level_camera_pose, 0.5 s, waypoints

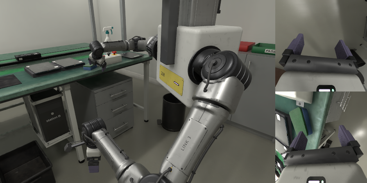R -293 333 1176, -18 81 57, 86 40 -30, 94. L -195 569 542, -12 99 9, -12 -11 99, 94. Base. Camera 1156, -1 42 91, 100 2 0
R427583544482581557586540470094 L451642385488599509488489599094 B500500500

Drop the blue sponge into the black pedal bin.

R409570559518581556595500469094 L451642386
